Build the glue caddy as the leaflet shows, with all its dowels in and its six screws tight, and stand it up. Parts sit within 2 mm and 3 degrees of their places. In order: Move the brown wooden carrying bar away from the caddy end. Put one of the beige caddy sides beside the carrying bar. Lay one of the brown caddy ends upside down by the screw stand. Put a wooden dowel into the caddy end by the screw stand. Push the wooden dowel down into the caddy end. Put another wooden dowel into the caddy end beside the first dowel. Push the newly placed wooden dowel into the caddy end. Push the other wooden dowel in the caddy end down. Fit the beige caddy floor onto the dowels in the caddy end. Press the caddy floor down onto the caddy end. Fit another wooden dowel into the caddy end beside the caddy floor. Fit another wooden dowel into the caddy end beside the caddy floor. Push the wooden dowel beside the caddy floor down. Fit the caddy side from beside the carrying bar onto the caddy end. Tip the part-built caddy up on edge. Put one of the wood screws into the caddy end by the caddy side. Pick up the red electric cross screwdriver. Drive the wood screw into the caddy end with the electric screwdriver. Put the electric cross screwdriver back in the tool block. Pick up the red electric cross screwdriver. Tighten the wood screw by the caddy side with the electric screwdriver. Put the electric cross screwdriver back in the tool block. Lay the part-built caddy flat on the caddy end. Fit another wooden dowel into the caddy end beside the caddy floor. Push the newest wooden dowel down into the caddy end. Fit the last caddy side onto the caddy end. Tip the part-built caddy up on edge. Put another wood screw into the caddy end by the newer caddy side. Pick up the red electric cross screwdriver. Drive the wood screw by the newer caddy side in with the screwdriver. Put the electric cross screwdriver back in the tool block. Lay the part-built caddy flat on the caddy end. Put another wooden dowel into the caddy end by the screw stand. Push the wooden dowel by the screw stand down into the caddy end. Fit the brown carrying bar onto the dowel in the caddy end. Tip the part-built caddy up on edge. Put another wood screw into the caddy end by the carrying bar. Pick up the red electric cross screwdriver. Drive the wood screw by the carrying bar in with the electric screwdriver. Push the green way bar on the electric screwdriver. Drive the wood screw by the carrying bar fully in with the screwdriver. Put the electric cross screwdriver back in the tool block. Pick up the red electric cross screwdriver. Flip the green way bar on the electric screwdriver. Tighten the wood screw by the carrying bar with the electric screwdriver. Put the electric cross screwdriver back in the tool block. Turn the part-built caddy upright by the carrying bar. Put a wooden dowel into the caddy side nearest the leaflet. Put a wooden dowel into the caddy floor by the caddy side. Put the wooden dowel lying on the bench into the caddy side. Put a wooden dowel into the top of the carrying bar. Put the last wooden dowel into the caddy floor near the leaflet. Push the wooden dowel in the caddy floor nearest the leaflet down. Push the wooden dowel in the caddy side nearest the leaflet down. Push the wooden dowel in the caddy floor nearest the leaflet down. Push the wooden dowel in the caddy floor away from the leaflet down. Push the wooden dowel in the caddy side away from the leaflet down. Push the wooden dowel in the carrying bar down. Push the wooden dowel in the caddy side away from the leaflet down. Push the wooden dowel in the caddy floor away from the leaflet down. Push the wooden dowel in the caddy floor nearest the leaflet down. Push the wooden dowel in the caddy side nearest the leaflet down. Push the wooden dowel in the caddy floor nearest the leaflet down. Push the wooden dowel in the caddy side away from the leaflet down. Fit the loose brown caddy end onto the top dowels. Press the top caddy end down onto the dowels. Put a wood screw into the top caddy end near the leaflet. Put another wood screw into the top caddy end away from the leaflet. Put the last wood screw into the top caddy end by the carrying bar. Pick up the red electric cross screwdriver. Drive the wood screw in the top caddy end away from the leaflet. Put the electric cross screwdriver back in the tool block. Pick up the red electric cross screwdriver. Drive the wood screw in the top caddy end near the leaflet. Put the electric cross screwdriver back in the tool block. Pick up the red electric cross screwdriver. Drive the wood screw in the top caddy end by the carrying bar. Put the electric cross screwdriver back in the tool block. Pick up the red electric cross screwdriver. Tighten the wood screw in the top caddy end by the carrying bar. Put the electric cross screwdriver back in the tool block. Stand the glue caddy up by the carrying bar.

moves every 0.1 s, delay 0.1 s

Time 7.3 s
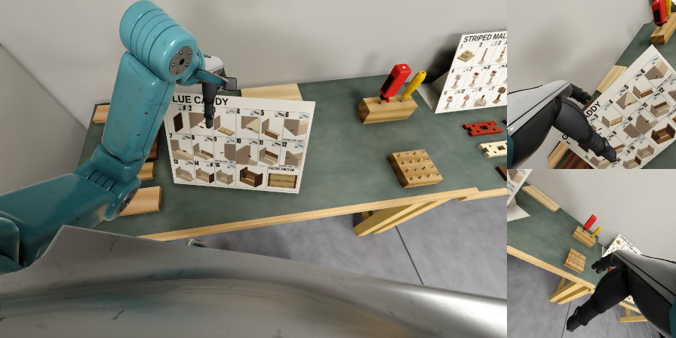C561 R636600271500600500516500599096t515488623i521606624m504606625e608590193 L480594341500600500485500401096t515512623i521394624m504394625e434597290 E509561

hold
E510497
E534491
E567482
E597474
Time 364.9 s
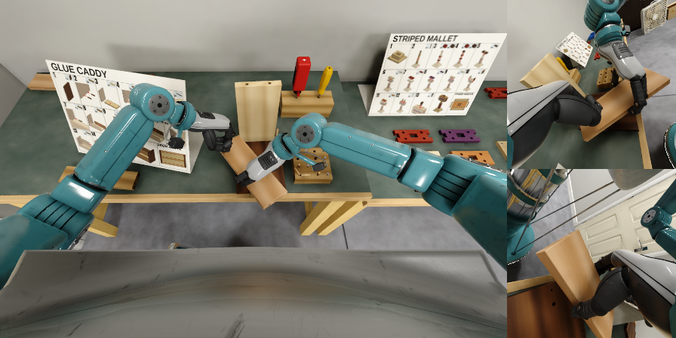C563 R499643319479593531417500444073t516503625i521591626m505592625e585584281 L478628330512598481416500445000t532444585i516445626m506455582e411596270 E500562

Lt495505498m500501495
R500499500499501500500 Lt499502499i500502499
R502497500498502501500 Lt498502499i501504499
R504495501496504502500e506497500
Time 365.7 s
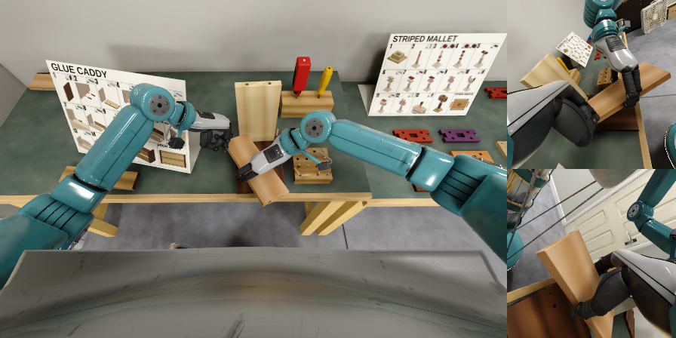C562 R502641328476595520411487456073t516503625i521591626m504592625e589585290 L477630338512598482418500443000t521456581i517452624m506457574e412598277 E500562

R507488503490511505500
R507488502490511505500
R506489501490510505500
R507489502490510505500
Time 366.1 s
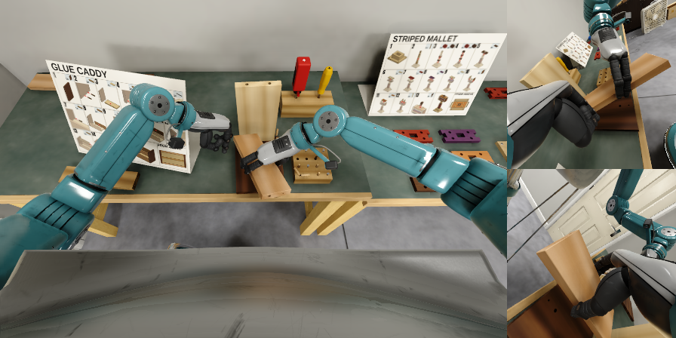C562 R504636329472595510407475474073t516503625i521591626m504592625e593585288 L477630338512598481418500443000t521456581i517452624m506457574e412598277 E500562

R507489502490511505500
R507489502490511505500
R507489502490511505500
R508488502490511505500t502550489
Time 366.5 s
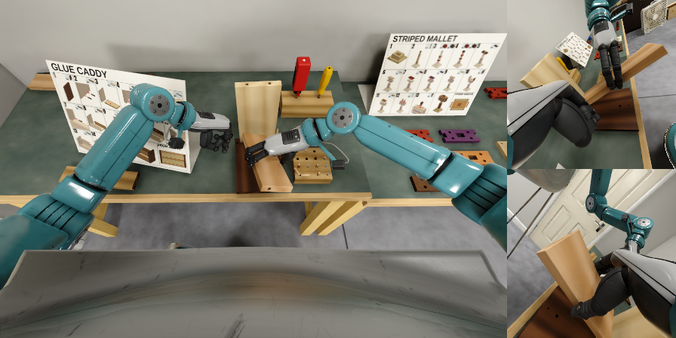C562 R507632329466594501406467491073t516503625i521591626m504592625e596585286 L477630338512598481418500443000t521456581i517452624m506457574e412598277 E500562

R508488502490511505500
R508488502490511506500
R508489502490510505500
R508490502490510505500
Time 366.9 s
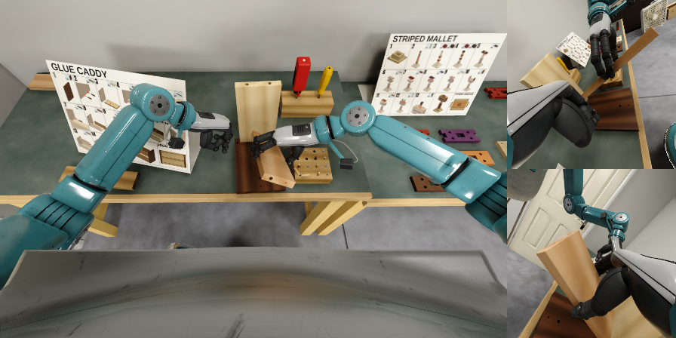C562 R510626330458590492410459515073t515503625i521591626m504592625e601584282 L477630338512598481418500443000t521456581i517452624m506457574e412598277 E500562

R508490502490511505500
R508490503490511505500
R508491505490511505500 L502501501502501499500
R507493507490511505500 L504502503505502499500
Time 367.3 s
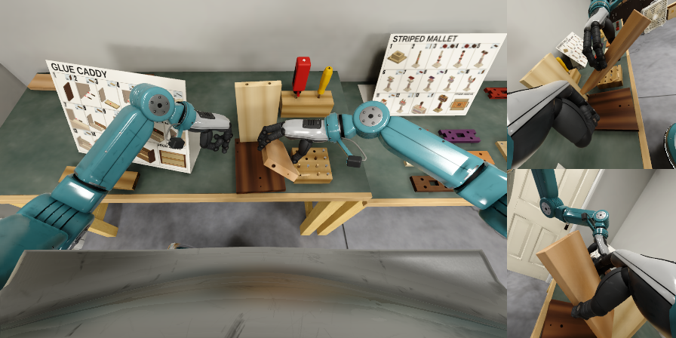C562 R513622331450585486417457536073t515503625i521591626m504592625e605584279 L477631339513598483417501444000t521456581i517452624m506457574e412598277 E500562

R506495510490511505500 L506504505509503498500
R506497512490511505500 L508505506512503497500
R505498513490511505500 L509506507512504497500
R504498513490510505500e501499501 L510505507512504497500
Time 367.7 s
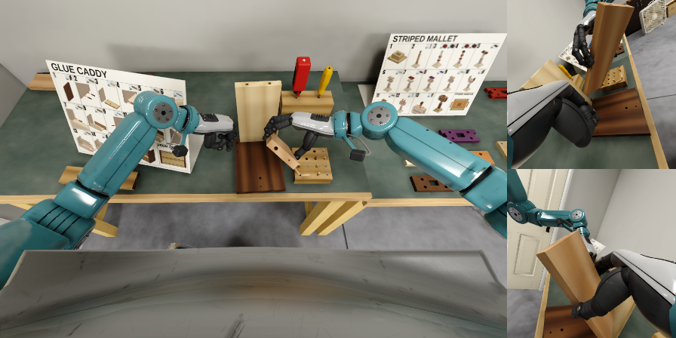C562 R516621336441579482428458555073t515503625i521591626m504592625e605584277 L480633342515599497415512449000t521456581i517452624m506457574e413599274 E500562

R504498514490511505500 L510506507513504497500
R504499515490511505500 L510506506513504497500
R505499515491511505500 L509506505512504497500
R505498514491511505500 L509506506512504497500
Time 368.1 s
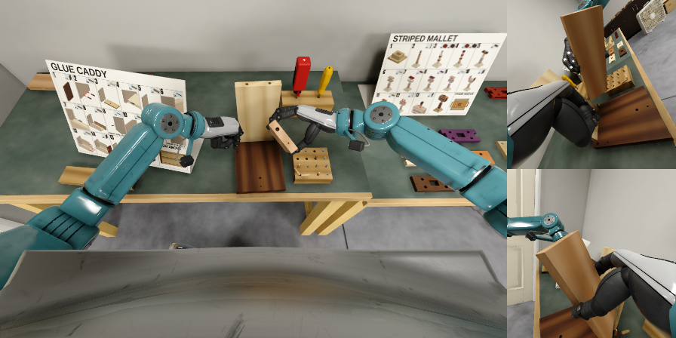C563 R518618333432571483443463573073t515503625i521591626m504592625e604582267 L486633337520597513412524459000t521456581i517452624m506457574e413599265 E500562

R505498514490511505500 L510507506512504497500
R505498514490511505500 L511507506513504497500
R505498514490511505500 L509506506513504497500
R505499513490511505500 L508506506512504497500
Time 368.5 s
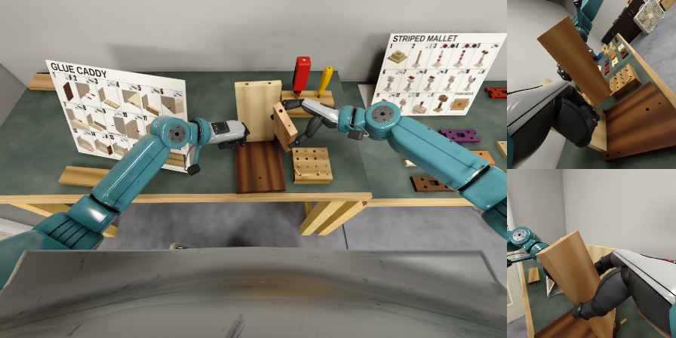C563 R520617339424563484459471586073t514503625i521591626m504592625e604582267 L490636340526592530411535470000t521456581i517452624m506457574e415601263 E500562

R505499513490511505500 L509507506512504497500
R505499513490511505500 L509507506512505497500
R506499513490511504500 L509507506513505497500
R506498513490511504500 L509507507513504497500
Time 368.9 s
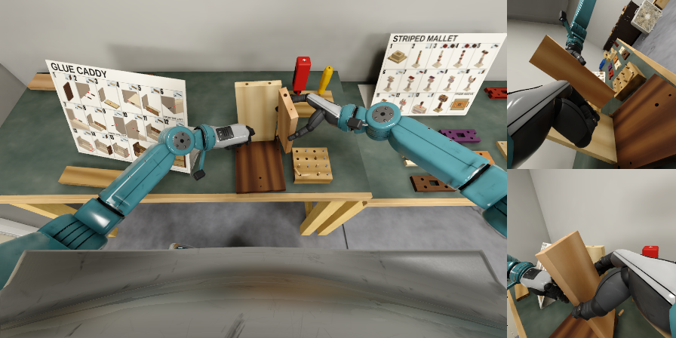C563 R521617344418556488473481595073t514503625i521591626m504592625e604582267 L494638343532585542411542482000t521456581i517452624m506457574e416601263 E500562

R505498513490511505500 L509508506512504497500
R504499513491510505500 L509507506512504497500
R502501514491509505500 L509506507513504497500
R500503515492508504500e496495510 L510506508513504497500
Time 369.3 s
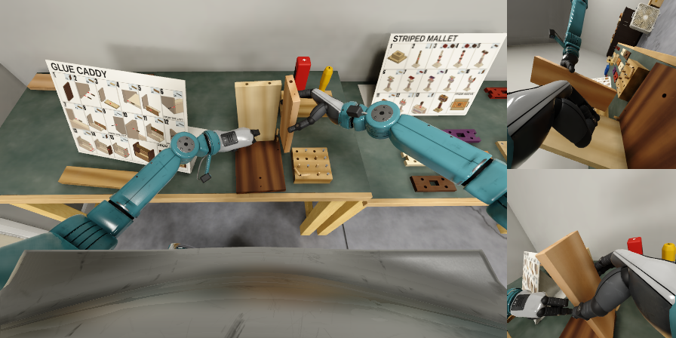C563 R523616351412547494491496599073t514503625i521591626m504592625e604580270 L499641347540573556413549497000t521456581i517452624m506457574e422603262 E500562

R498506514496505502500e492498510 L508506507511503498500
R497508513499502500500e489504508 L506505506508503499500
R496507509 L504504503506502499500
R497506505t506550489 L502503502504501499500
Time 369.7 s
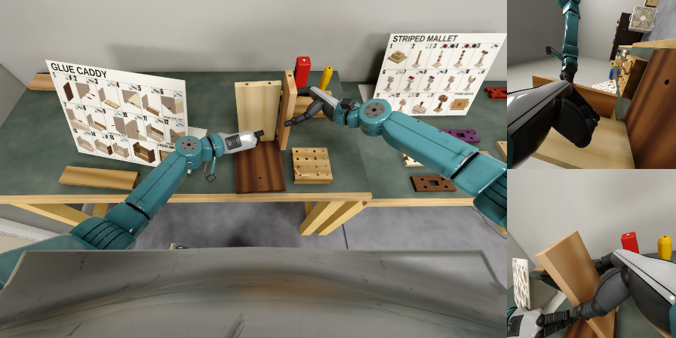C563 R522619356411545496495500600073t514504625i521591626m504592625e600581273 L502643350544564563415552507000t521456581i517452624m506457574e429605262 E500562

hold
R500501500
L500500500
hold
hold
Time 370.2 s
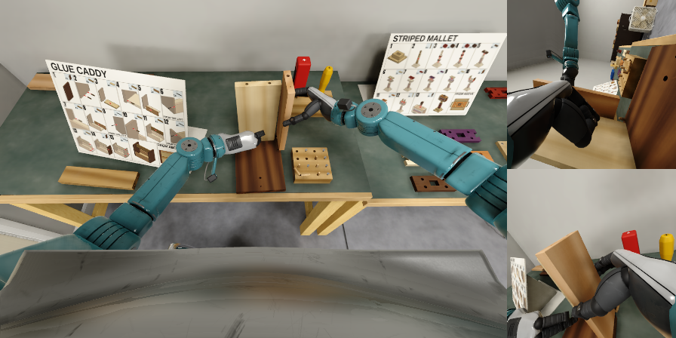C563 R522620357411545496495499600073t515503625i521591626m504592625e599581274 L502643350545563563415552508000t521456581i517452624m506457574e430604262 E500562

R500500501
R500501501500501500500
R500502501499501501500
R500503501499501501500
R500503501
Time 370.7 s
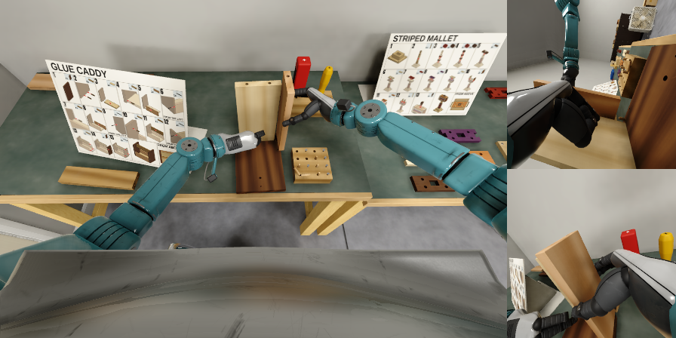C563 R521621357411545497497500600073t515503625i521591626m504592625e598582274 L502643350545563563415552508000t521456581i517452624m506457574e430604262 E500562

R499503501500501500500
R499503501
R499503500500501501500
hold
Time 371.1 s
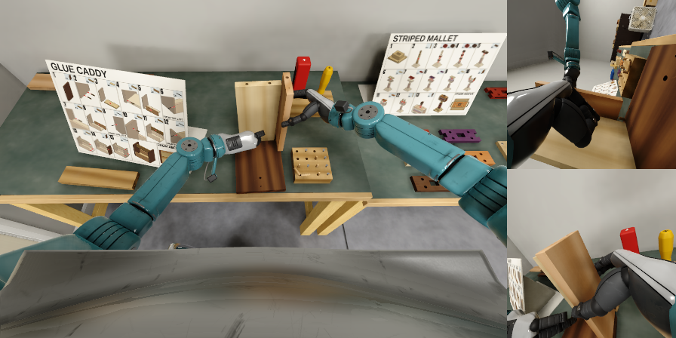C563 R521622358410544498498500600073t515503625i521591626m504592625e597583273 L502643350545563563415552508000t521456581i517452624m506457574e430604262 E500562

R500501500499501500500
hold
R500499500500500500500
hold
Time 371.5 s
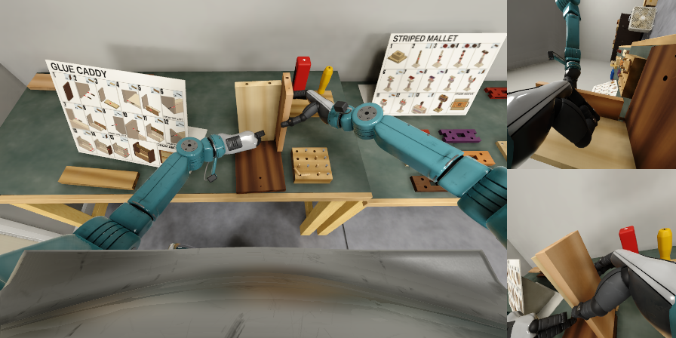C563 R521622358410544498499501600073t515503625i521591626m504592625e597583273 L502643350545563563415552508000t521456581i517452624m506457574e430604262 E500562

R500500499
hold
R500500499
R500500499501499501500
R500500499
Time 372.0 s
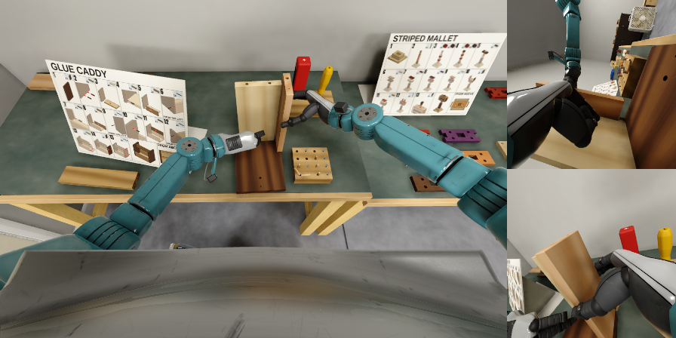C563 R521623358410544498498501600073t515503625i521591626m504592625e597583273 L502643350545563563415552508000t521456581i517452624m506457574e430604262 E500562

hold
hold
hold
R499500500500500501500
hold
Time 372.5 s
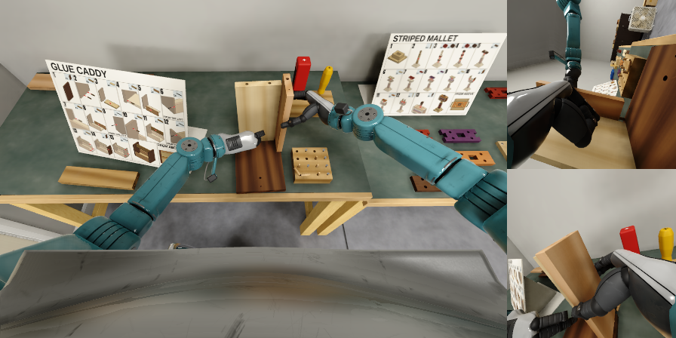C563 R521623357410543498498500600073t515503625i521591626m504592625e597584273 L502643350545563563415552508000t521456581i517452624m506457574e430604262 E500562

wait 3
R499500500
hold
R500501501
R500502500
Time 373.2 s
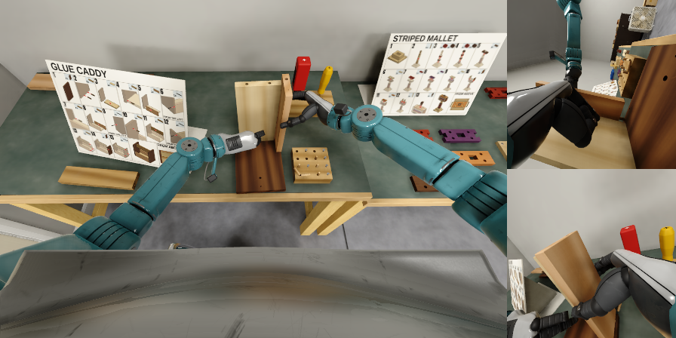C563 R520623357409542498498500600072t515503625i521591626m504592625e596585272 L502643350545563563415552508000t521456581i517452624m506457574e430604262 E500562

R500502500
R500502500
R499502500
R499502500
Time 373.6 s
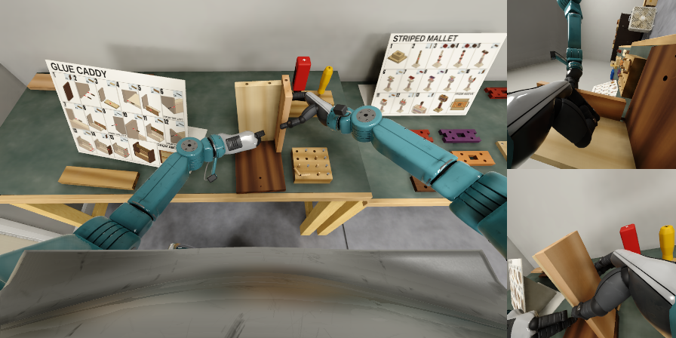C563 R520624358409542498498500600072t516503625i521591626m504591625e595586272 L502643350545563563415552508000t521456581i517452624m506457574e430604262 E500562

R499502500
R499502500
R499502500
R499502500
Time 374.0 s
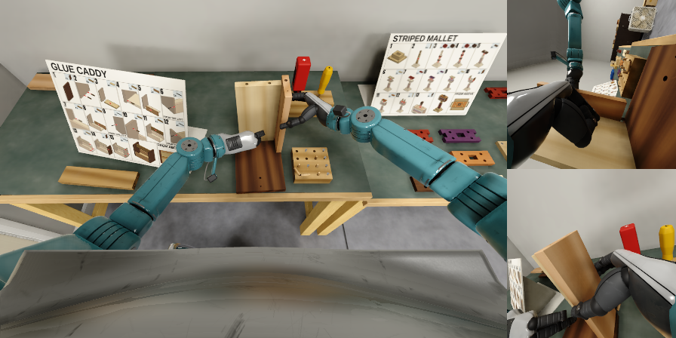C563 R520624358409542498498500600072t516503625i521591626m504591625e595586272 L502643350545563563415552508000t521456581i517452624m506457574e430604262 E500562

hold
hold
L500492498497499500500
L499483496494497500500
L498473493490494499500
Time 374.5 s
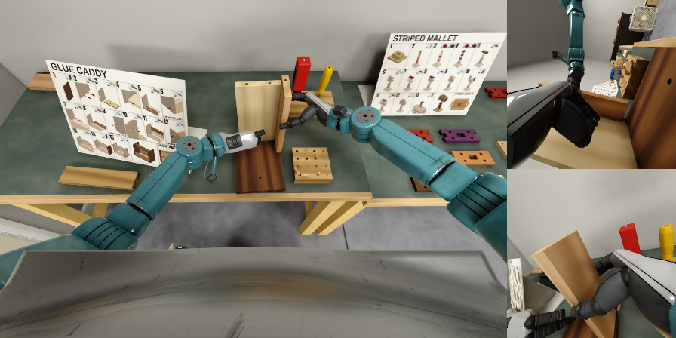C563 R520624358409542498498500600072t516503625i521591626m505591625e594586272 L502641349544565562415552506000t521456581i517452624m506457574e429604262 E500562

L499465490487493499500e474495498
Rt502550489m499482498 L500461488486492498500e482496496
L500462488485492498500e494501494
L500463491485491498500
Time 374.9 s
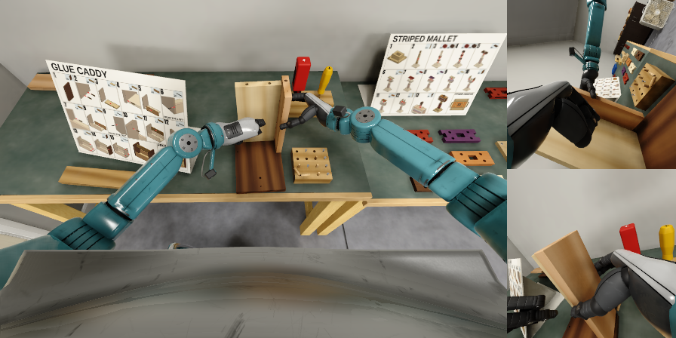C563 R520625358409542498498500600072t516503625i521591626m504591625e594586272 L501627344538575554416552487000t521456581i517452624m506457574e419603261 E500562

L500464495485491498500
L503464501486491498500
L506464507486491499500e512492522
L509464512485492499500e507484534
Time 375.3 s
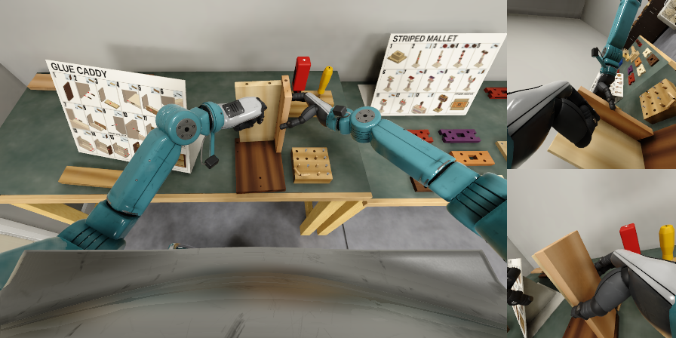C563 R520624358409542498498500600072t516503625i521591626m504591625e594586272 L502609343533586540420548463000t521456581i517452624m506457574e425603264 E500562

L512465516485492498500e506478541
L514467518485492498500e507474542
L513468519486492499500e507470541
L514472521487492499500e507467539
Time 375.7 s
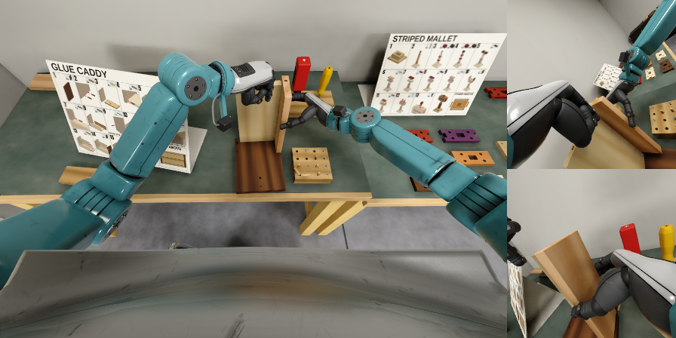C563 R520625358409542498498500600072t516503625i521591626m504591625e594586272 L508595350531592524427539444000t521456581i517452624m506457574e428592282 E500562

L515478523488493498500e507466535
L517489524493495499500e508469528
L519500524e512478519
L517507519
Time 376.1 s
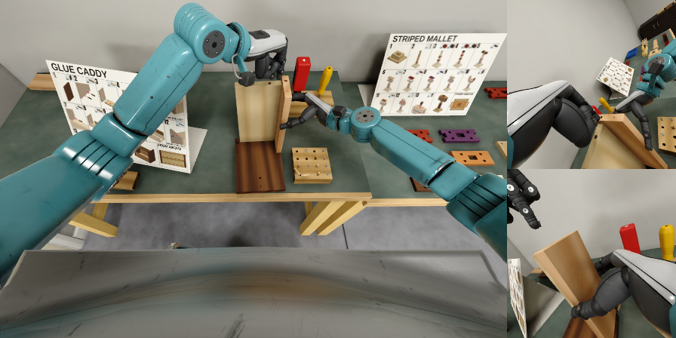C562 R519626367409542496495500600072t516503625i521591626m504591625e595588283 L513591367529594516433533433000t521456581i517452624m506457574e431583299 E500562

Rt501550489 L512511513
L506510507
L502508503500500499500
L501505501
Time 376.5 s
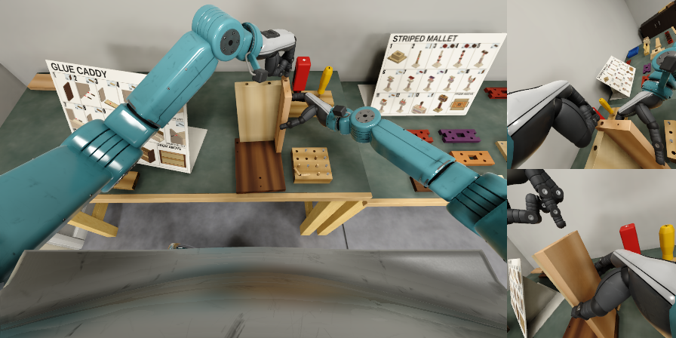C563 R520624358409542498498500600072t515503625i521591626m504591625e594586272 L519593363530594516431533435000t521456581i517452624m506457574e436578295 E500562

hold
L500500500
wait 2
L499502500
L498504499
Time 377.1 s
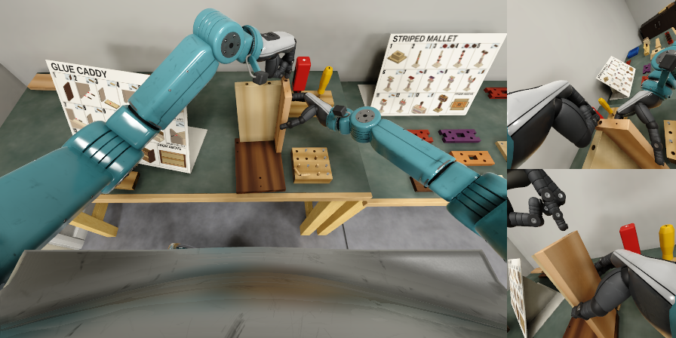C563 R520624358409542498498500600072t515503625i521591626m504591625e594586272 L519594363531594516432533435000t521456581i517452624m506457574e436579295 E500562

L498505499
L499504500
L500504501
R499503500 L500505501
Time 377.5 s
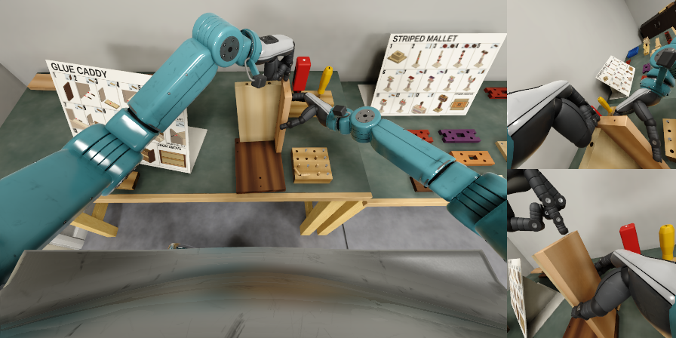C563 R520624358409542498498500600072t515503625i521591626m504591625e594586272 L518596363531594516432533435000t521456581i517452624m506457574e436580294 E500562

R500503499 L500506500
R500503499 L500506499
R500504499 L499508499
R499504499 L499509500
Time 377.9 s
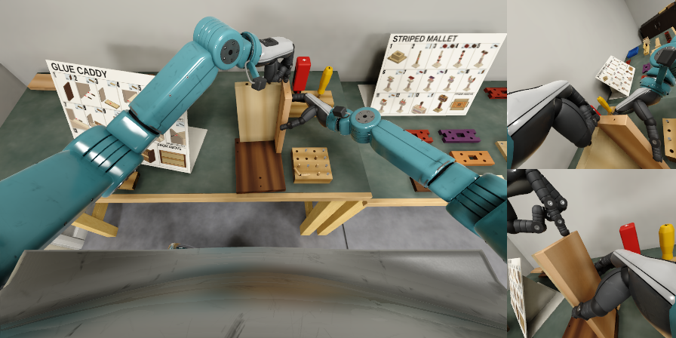C563 R520625358409542498498500600072t515503625i521591626m503591625e594587272 L519597363531594516432534435000t521456581i517453624m506457574e436580294 E500562

R499504499 L499510500
R500505500 L499512501
R500505500 L498513501
R499505499 L498514501
